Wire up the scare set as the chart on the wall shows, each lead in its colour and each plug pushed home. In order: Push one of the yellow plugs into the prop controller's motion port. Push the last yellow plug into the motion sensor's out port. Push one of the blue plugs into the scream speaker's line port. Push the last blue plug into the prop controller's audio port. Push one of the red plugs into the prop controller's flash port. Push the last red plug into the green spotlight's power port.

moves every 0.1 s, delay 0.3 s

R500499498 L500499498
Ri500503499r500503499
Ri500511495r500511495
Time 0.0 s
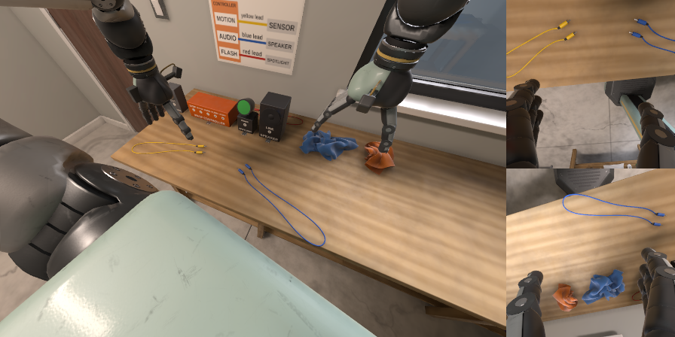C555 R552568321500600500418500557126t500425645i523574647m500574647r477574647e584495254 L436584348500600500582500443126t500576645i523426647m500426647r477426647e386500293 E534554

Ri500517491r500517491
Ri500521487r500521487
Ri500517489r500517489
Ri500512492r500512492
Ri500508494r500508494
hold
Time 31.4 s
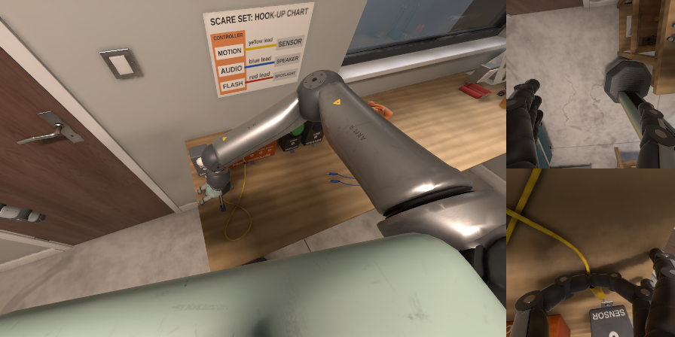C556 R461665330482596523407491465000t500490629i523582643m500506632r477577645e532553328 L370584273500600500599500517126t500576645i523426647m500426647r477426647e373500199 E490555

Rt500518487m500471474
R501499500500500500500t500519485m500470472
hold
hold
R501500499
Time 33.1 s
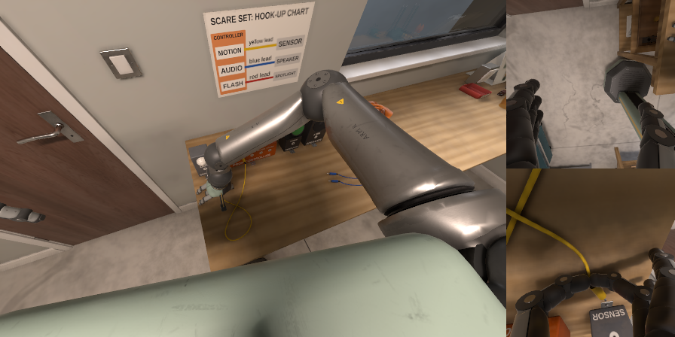C556 R461665330481596521407489465000t500490628i523584642m500506631r477584642e534554329 L371584273500600500599500517126t500576645i523426647m500426647r477426647e373500199 E490555

Rt500498500i500506495m500502500
R501499500m500499500
R502498500501500498500
R503494500502500497500i500502498
R501487498502500498500
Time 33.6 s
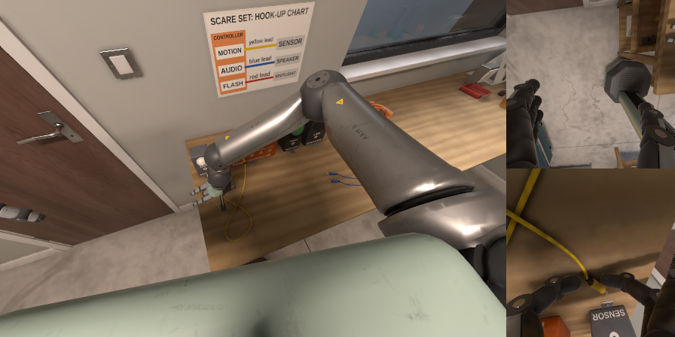C556 R461665330481596522407489465022t500479629i523602630m500520631r477603629e534553328 L371584273500600500599500517126t500576645i523426647m500426647r477426647e373500199 E490555

R501480497
R501478499
R502481500
R501489500
R501496499
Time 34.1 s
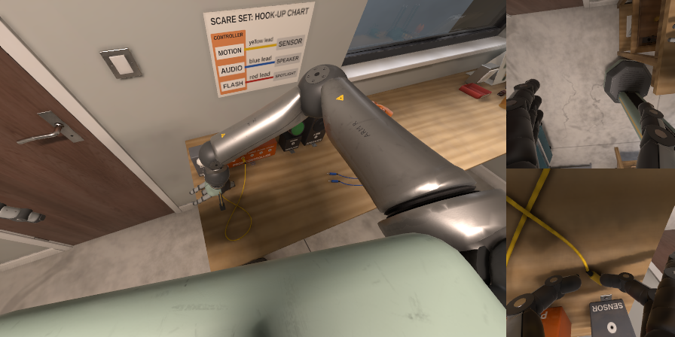C556 R461660330484596524407493465021t500479629i523600631m500519630r477603629e533550328 L371584273501600500599500517126t500576645i523426647m500426647r477426647e373500199 E490555

hold
hold
R501501500500494500500t500501500m500499500
R500503502500489500500t500502499i500502498m500497499r500499501
R501504503500486500500t500501500m500499500r500499500e505498501
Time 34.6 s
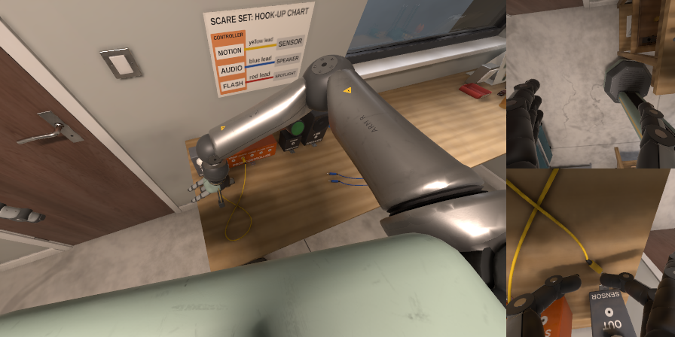C556 R461655330484596524407493465021t500480629i523600631m500519630r477603629e534547328 L371584273500600500599500517126t500576645i523426647m500426647r477426647e373500199 E490555

R500504502500485500500t500502499m500497499e505498501
R500504502500484500500t500500501i500504496m500500501r500501499e505499501
R499505502500484501500i500504496r500504496e504501501
R499505502500484501500r500504496
R500505502500485500500m500501500
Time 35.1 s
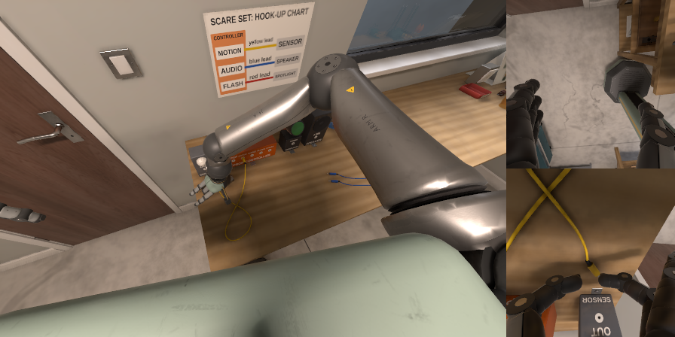C556 R461658331480596520417493445018t500481628i523599632m500516630r477599632e536547329 L371584273500600500599500517126t500576645i523426647m500426647r477426647e373500199 E490555

R501507501500484500500r500504497
R501510501500485500500
R500511501500489501500r500503497
R500510501500494501500
R501510500
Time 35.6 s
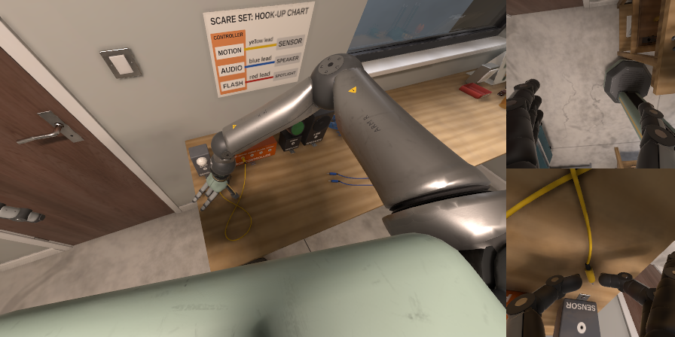C556 R460661332475596513437493423019t500481629i523600632m500517631r477601631e538547329 L371583273500600500599500517126t500576645i523426647m500426647r477426647e373500199 E490555

R501508499
R501505499500500500500
R501503499
hold
hold
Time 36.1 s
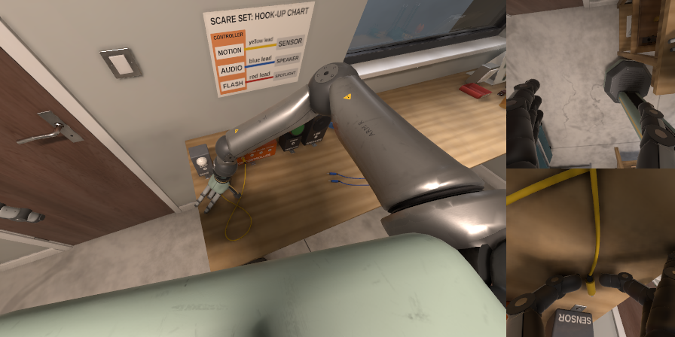C556 R460667333473596510443493418019t500480629i523600632m500518631r477603629e538550329 L371583273500600500599500517126t500576645i523426647m500426647r477426647e373500199 E490555

Rt500503500i500503497m500496500
Rt500505500m500495500
Rm500495500
Rm500495500
Rt500503501m500495500
Rm500495500
Rt500503501m500495500
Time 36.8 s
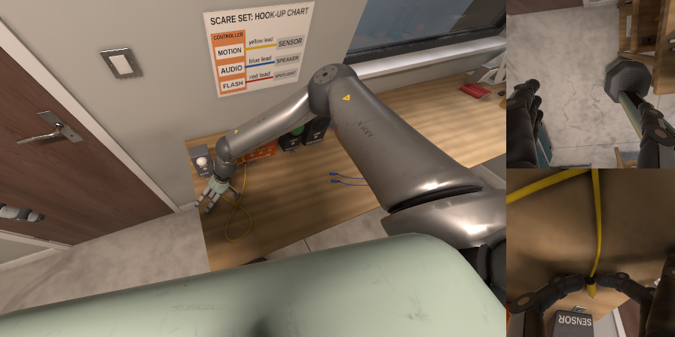C556 R460667333474596510443493418012t500484628i523599632m500514631r477603629e538551329 L371584273500600500599500517126t500576645i523426647m500426647r477426647e373500199 E490555

Rt500504500m500495500
Rt500503498i500503497m500493496r500499501
Rt500510493i500500499m500483487r500495504
Rt500516487i500497502m500474476r500494505
R501500499t500519486i500495504m500473476r500494505
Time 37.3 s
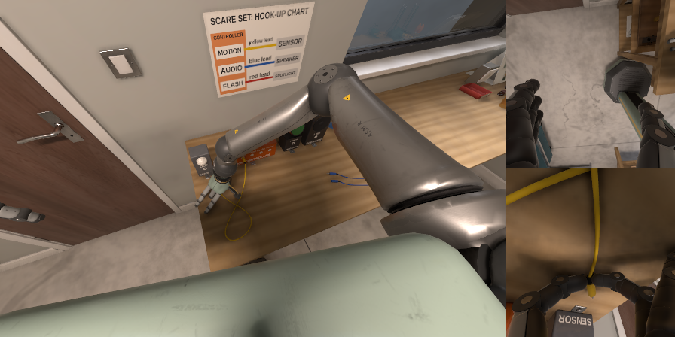C556 R460667333473596510443493418004t500487629i523599632m500509632r477603629e538551329 L371583273500600500599500517126t500576645i523426647m500426647r477426647e373500199 E490555

Rt500518488i500494505m500474478r500494505
Rt500517489i500494505m500474479r500494505
Ri500494504m500473478r500493505
Rt500517488i500494505m500472477r500493504
Rr500493504
